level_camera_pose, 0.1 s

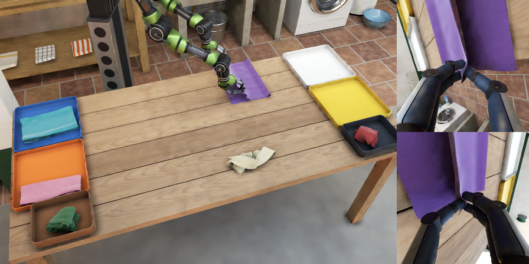R 222 1325 1501, 69 68 24, 65 -73 22, 0, tips 0 -5 146, 12 7 147, -12 7 148. L 141 1328 1776, 72 68 -14, -67 73 13, 0, tips 0 8 146, 12 -4 147, -12 -5 147. Base. Camera 1393, 0 74 67, 100 0 0
R555831625569568524565427522000t500500500i500500500m500500500 L535832694572568486433573513000t500500500i500500500m500500500 B500500500

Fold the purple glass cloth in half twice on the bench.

R556831625t500509496i500492497m500492497 Lt500496499i500504498m500503499
